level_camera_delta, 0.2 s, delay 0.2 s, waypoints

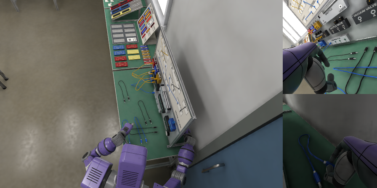R 476 1550 580, -41 85 33, 67 4 74, 1, tips 18 35 106, 19 57 107, 6 45 63, -10 43 56. L 31 1437 534, 16 94 31, -45 35 -82, 11, tips 17 -29 107, 18 -65 108, 7 -44 74, -10 -41 66. Base. Camera 1576, 7 85 52, 100 -8 0

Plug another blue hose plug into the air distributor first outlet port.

R495471495505521520499t501504498i501495497m500500501r500499501 L500501500500500501500t500500500i499500500m500500499r500500500 B499500500
